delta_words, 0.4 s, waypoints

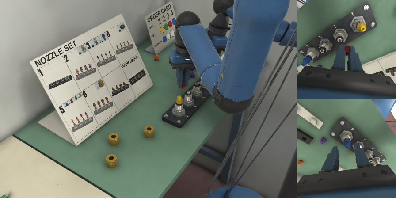R 230 693 1101, -12 99 -5, 31 -1 -95, 40. L 124 706 997, 0 100 0, -98 0 -22, 13. Base. Camera 812, 0 62 79, 100 -1 0

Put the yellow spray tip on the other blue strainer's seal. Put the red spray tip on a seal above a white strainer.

R right 60 down 26 away 82 tipaway 2 ccw 3 tipright 3 L right 58 down 5 away 46 cw 2 close 5 B500500500
